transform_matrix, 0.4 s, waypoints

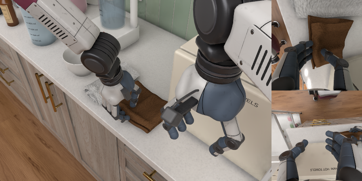R 510 -165 1096, 0 0 -100, 0 100 0, 50, tips 0 -35 144, 23 33 146, 0 33 146, -23 33 146. L 592 101 895, 28 -4 -96, 95 -12 28, 23, tips 0 21 145, 23 -19 147, 0 -20 147, -23 -19 147. Camera 247 -270 1460, 51 50 -70, 70 -72 0
right matrix: -1.000 0.000 0.000 0.510 0.000 1.000 0.000 -0.165 0.000 0.000 -1.000 1.096; gripper: 0.050; thumb: 0.000 -0.035 0.144; index: 0.023 0.033 0.146; middle: 0.000 0.033 0.146; ring: -0.023 0.033 0.146
left matrix: 0.131 0.952 0.277 0.592 0.991 -0.125 -0.040 0.101 -0.003 0.280 -0.960 0.895; gripper: 0.023; thumb: 0.000 0.021 0.145; index: 0.023 -0.019 0.147; middle: 0.000 -0.020 0.147; ring: -0.023 -0.019 0.147

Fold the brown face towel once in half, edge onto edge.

left matrix: 0.131 0.952 0.277 0.589 0.991 -0.125 -0.040 0.101 -0.003 0.280 -0.960 0.905; gripper: 0.029; thumb: 0.000 0.024 0.145; index: 0.023 -0.022 0.147; middle: 0.000 -0.023 0.147; ring: -0.023 -0.022 0.147
